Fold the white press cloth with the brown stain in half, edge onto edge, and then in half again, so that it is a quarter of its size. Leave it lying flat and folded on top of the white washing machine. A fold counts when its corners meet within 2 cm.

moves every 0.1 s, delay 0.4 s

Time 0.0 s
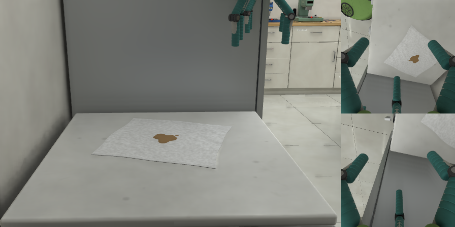C517 R563524527500600500431500428102e628486545 L542522442500600500431500428102e561475376

hold
R500503500 L500503500
R500509500e500509500 L500509500e500509500
R500518500e500518500 L500518500e500518500
R500527500e500527501 L500527500e500526500
R500531500e500529501 L499531500e499529500
R500531500e500529501 L500531500e499529500
R500529500e500527501 L500529500e499528500
R500526500e500525500 L501526500e500526500
R500523500e500524499 L500523500e501524500
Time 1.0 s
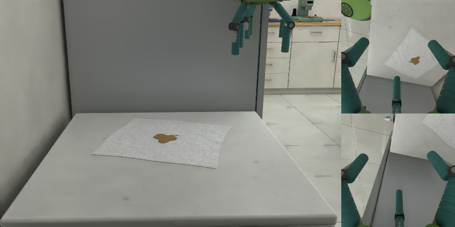C517 R563529527500600500431500428102e628491545 L543527442500600500431500428102e561479376

R500517500e500520498 L500517500e502520501
hold
hold
hold
hold
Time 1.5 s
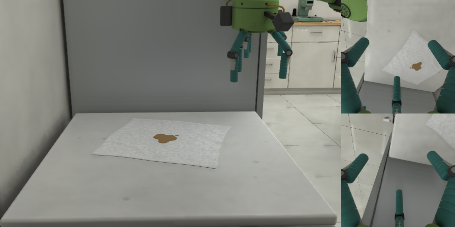C517 R563541527500600500431500428102e628503545 L543539443500600500431500428102e560491375

hold
hold
L493508511500506500500
L486516523500512500500
L477527539500520500500
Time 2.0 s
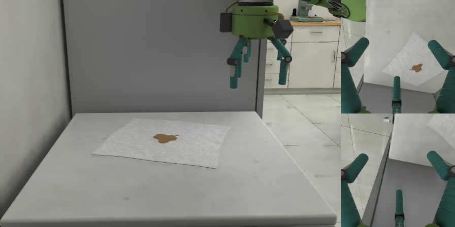C517 R564543526500600500431500428102e628506545 L543541442500600500431500428102e561494376

L471533549500525500500
L468538555500528500500
L467539557501529500500
L467540557501529500500
L467539556502529500500
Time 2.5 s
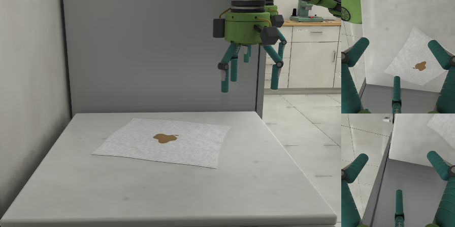C517 R564543526500600500431500428102e628506545 L539545448500600500424500436102e559489382

L468540553501528501500
L471540548501525501500
L479541536501519501500
R500500500 L487540523502512501500
L494536511
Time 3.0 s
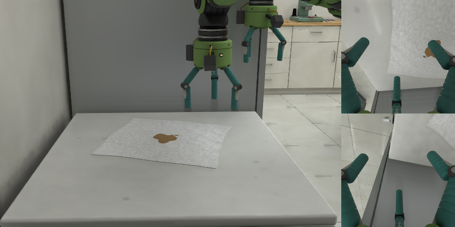C517 R563544527500600500431500428102e628506545 L525561471501600499404501472102e548485409

L497529503501502501500
L499518500
L499509500
hold
hold
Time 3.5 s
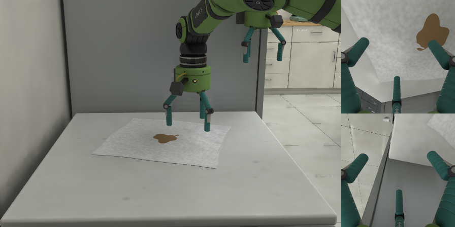C517 R563544527500600500431500428102e628506545 L517578486501600500400501497102e543494427

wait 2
L500502500
L500505500
L500507500
L500508500
L500508500
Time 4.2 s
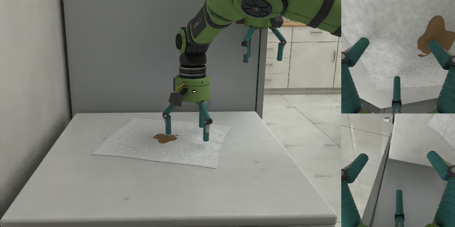C517 R563544527500600500431500428102e628506545 L517582486500600500400500498102e542496428

L500508500
L500507500
L500507500
L500500500
hold
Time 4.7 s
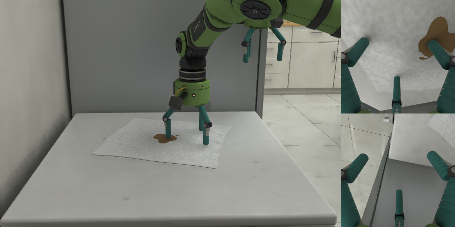C517 R563544527500600500431500428102e628506545 L517585486500600500400500498102e542497428

hold
hold
hold
hold
L510501501500497500500
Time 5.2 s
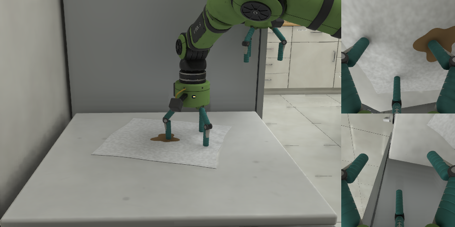C517 R564544527500600500431500428102e628506545 L517586486500600500400500498102e542498429

L521501503500493500500
L533501505500489500500
L539501507500487500500
L541501508500486499500
L541501508500485499500e504491507
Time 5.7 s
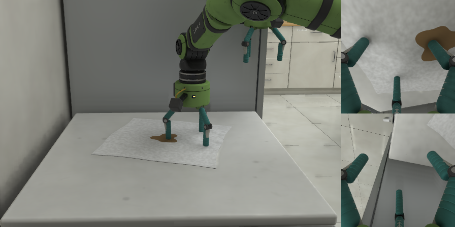C517 R563544527500600500431500428102e628506545 L517586486500600500400500497102e542498428

L537501508500486499500e502496505
L532498507500488500500e502497504
L520484504
L510470502
L503470501
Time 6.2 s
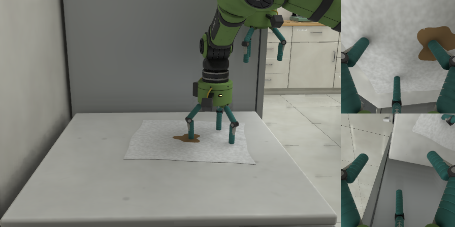C517 R563544527500600500431500428102e628506545 L532586489500600500402500479102e544492430

L501482500
hold
hold
hold
hold
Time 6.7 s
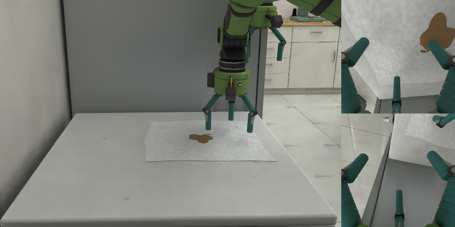C517 R563544527500600500431500428102e628506545 L540580491500600500405500468102e546488429

hold
R498506489500506502460e500497500 L487496498500502502460
R495512477500513504460e500498499 L472493497500505504460
R492520461499522507460e498501498 L453488495499508507460
R490525451498527508460e493508494 L443485493499510509460
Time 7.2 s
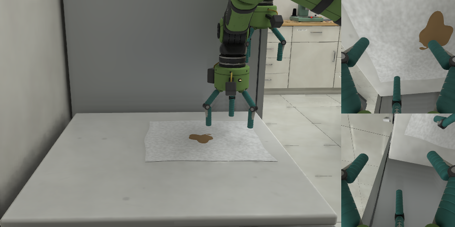C517 R563544527500600500431500428102e628506545 L541577491500600500405500469102e546488429

R488528445497530509471 L436482492499511510480
R488530443496532510500 L434481492499511511500
R488529443495532510500 L433482492498512511500
R489529445494531510500 L435483493497511511500
R490525452494527509500 L442485494497510510500
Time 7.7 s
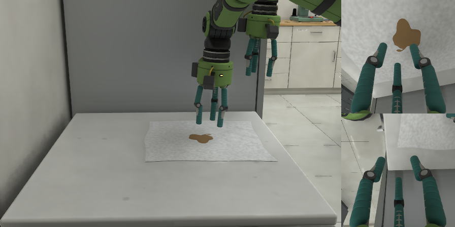C517 R561550514493600500416494447048e628506544 L526573489492600500403492478040e545489427

R492520460495522508500 L453487495498508508500
R495513475496514505500 L471491498499505505500
L486496499499503503500
hold
hold
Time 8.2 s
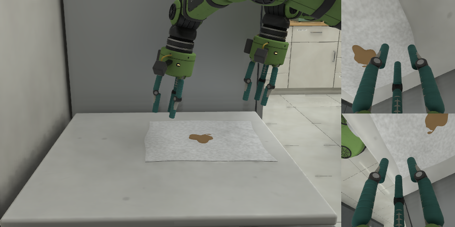C517 R556562491479598500403479488039e622512537 L499566486478598499403478494039e544491427

R500500500500500500500
hold
R500501499 L500501500
R498511499500501500500 L498511500
R496522499 L496522501500501500500
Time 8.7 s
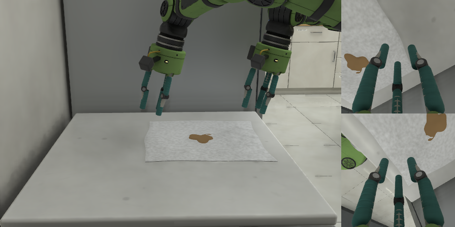C517 R555564487476597499403476498039e620513535 L494564485475597499403475498039e544492428

R493535498500502500500 L494535501
R492540497 L493540501500502500500
R493537498 L494537500
R496528499500501500500 L496528500
R499518499 L499518500
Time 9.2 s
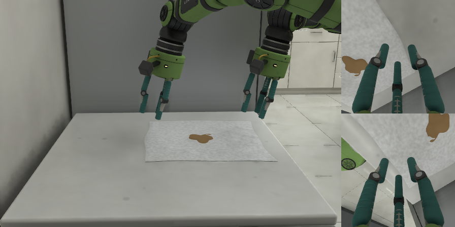C517 R555569486476597499403476498039e620515534 L493568485474597499403474498039e544493429

R500512500 L500512500
hold
hold
R500505500
hold
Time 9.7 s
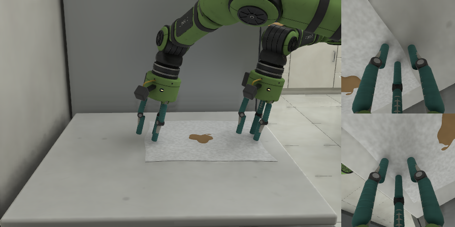C517 R553581486476597500403476500039e619522532 L491581485474597499403474499039e541500432

hold
R500506500500500499461 L500506500500500499461
R500508500 L500508500
hold
hold
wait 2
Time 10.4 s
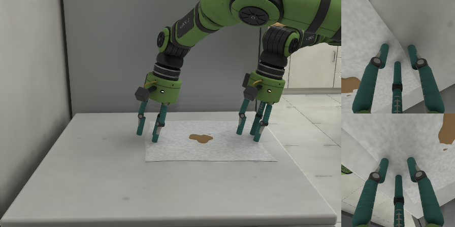C517 R553582486476597500403476500034e619522532 L491581486474597500403474499036e541500432

R499498501 L498497499
R499489501 L499489499
R499477501 L500476500
R500464501500500500500 L502464500
R502451500 L503451500
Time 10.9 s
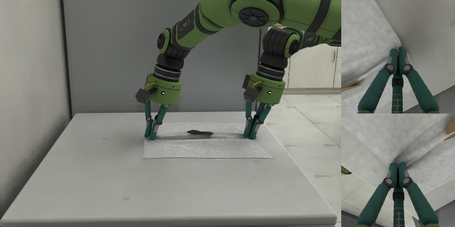C517 R553582485475597500403475500005e619523532 L492582486475597500403475499004e541501432

R502443500 L503444500
R501439500 L501439500
R499439500500499499500 L499439499500499500500
R497442502501497499500 L497441496501497500500
R494447505503493499500 L496447491503493500500
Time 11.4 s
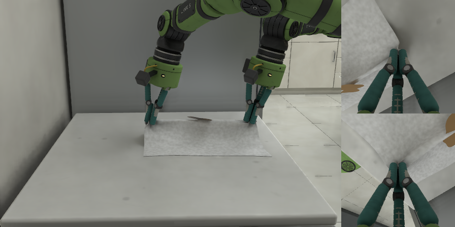C517 R553570486475597500403475500005e619517532 L492570485474597500403474500004e543496429

R486460511507485499500 L491460480506485499500
R478474517510476499500 L487475469509476499500
R471488523513470500500 L486489460512469499500
R468496526514466502500 L489497456513466500500
R468501527515465505500 L496501458514465502500
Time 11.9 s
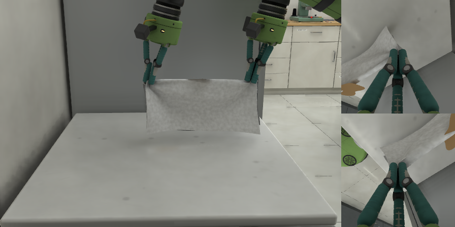C517 R552545487476597500403476495005e619504529 L491545484474597501403475495004e546487427

R468503528515465507500 L504502461513465503500
R469504528516465508500 L512504467513465505500
R468505529516465509500 L517505472513465505500
R468506528516466509500 L522506477512465507500
R468507529515467510500 L527506483511465508500
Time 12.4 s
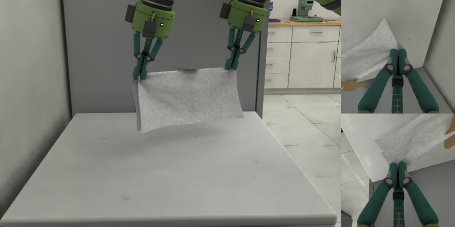C517 R540541496473596507416480450004e617501521 L487541467472596506417479449004e548485412

R469507529514467510500 L533507490510466509500
R470509529513468510500 L536509497509466510500
R470511529512468511500 L538511504508467511500
R472514527510470511500 L539514508506468511500
R481517524508475508500 L538517511505473509500
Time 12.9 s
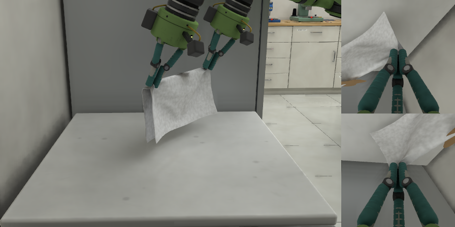C517 R526543508457590511452487413004e617504521 L495543457459591507454486412004e553486393

R493520518505481505500 L537521510503479507500
R508523511503489500500 L535522507502487503500
R521523506501494498500 L535523503
R529523502501498496500 L534522500501498498500
R534522501 L534522499
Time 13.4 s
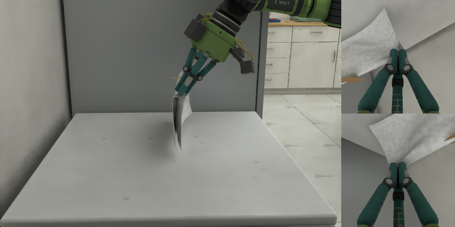C517 R516548519443582502494498400004e617510526 L511548459445583494498492400004e556481395

R534523500500500497500 L533523500500500497500
R533525501500500497500 L532524500
R532527501 L531526500500500497500
R531528501500501497500 L530527500500500496500e491507517
R530528501 L530528500500500495500e486516512
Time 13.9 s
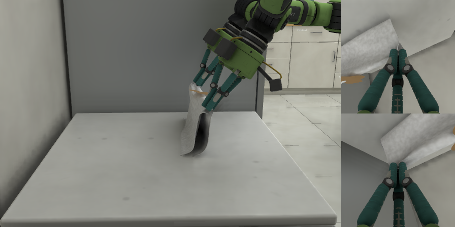C517 R525558521444583499502500400004e623515539 L526557460445583491506493400004e555478403

R529528501500501497500 L529528500500499493500e485520511
R528528501 L528527500500499492500e486518510
R527526501500500497500e516514515 L526525500500500491500
R526522501 L524522500500500491500
R524519501500500498500 L522518500500500490500
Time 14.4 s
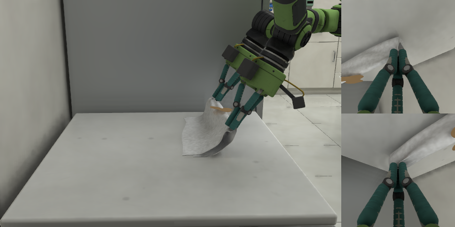C517 R538569521447585499501500400004e631518550 L539569460449586491506493400004e552479410

R520514500 L519514500501500490500
R515511500 L515511499501500491500
R509507500500500499500 L509507499
R504504500
hold
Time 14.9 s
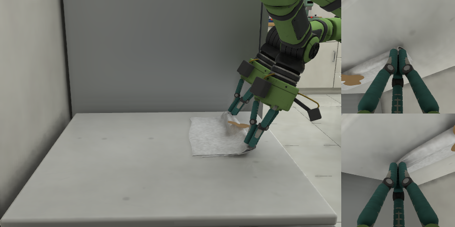C517 R549579521449586499501500400004e637524557 L549578461460591491505492400004e548486414

hold
hold
hold
L500498500500500500535
L500495500
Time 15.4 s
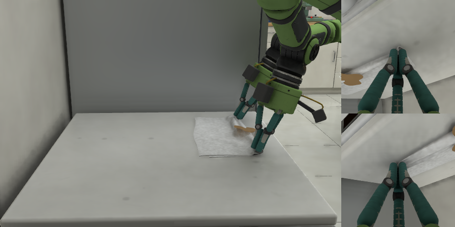C517 R552581521450587499501500400004e640525559 L552580461466594491505493400004e547488413

L500488499
L498482498499500498500
L490479496498499495500
L481481494498499491500
L469489490497499485500
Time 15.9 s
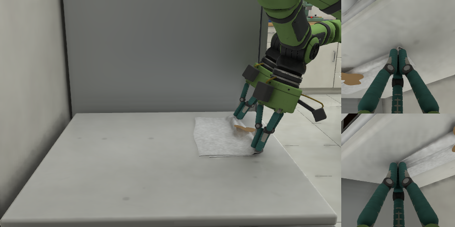C517 R552581521450587499501500400004e640525559 L552580461466594492504493400004e547487413

L460497486497499480500
L457504485496499479500
L461508486497500480500
L473511490497500486500
L484512494498500492500
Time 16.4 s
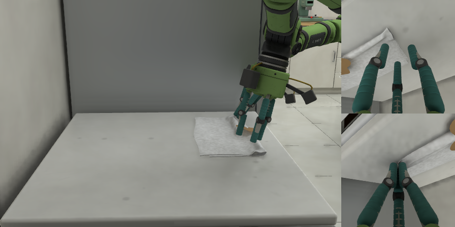C517 R552581521450586499501500400004e640525559 L548573459475596489505490401039e549487403

L493509497
hold
hold
hold
L500502503501495499492
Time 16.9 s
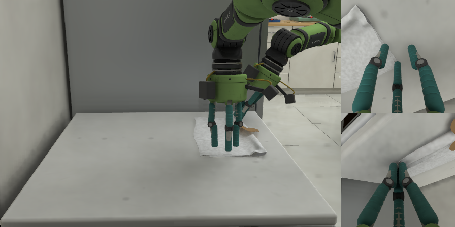C517 R552581521450587499501500400004e640525559 L533576453500599485502485401039e547494398

L500505504501490498500
L501508506501485497500
L501510505500483497500
L501510505500486498500
L500510503500491499500
L500509501500496499500
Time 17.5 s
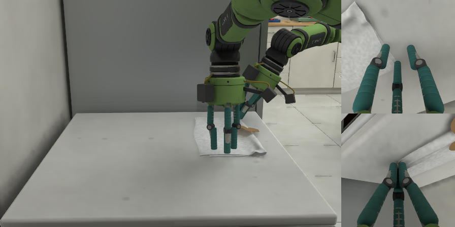C517 R552581521450587499501500400004e640525559 L533577454502599485506485401032e547495399

L500507500
L500504500500499500500
hold
hold
hold
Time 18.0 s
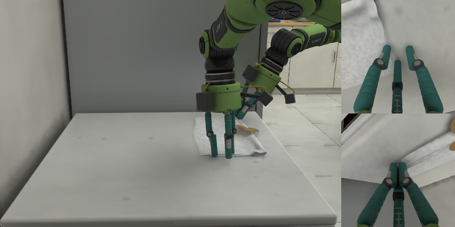C517 R552581521450587499501500400004e640525559 L533581456507599486523485404031e545496402

L500504498500503499523
L500504497500507500500
L500504495500510501500
L499504494500512501500
L500501493499511500500
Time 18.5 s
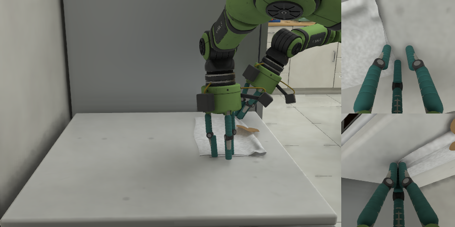C517 R552581521450586499501500400004e640525559 L533582456507599486524485404031e545496403

R500500500 L500498494499509500500
L500491495499506500500
L500483498
L500478499
L501479500
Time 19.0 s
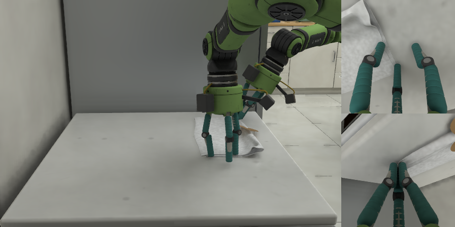C517 R552581521450586499501500400004e640525559 L533582454504599486512486402054e546496401

L500486500
hold
hold
hold
hold
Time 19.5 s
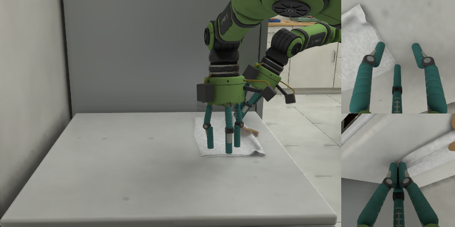C517 R552581521450587499501500400004e640525559 L533576453503599485507485401054e547494398

L500504502500496500477
L498509504500492500500
L497514505500488500500
L497516506500487499500
L498516505500490499500
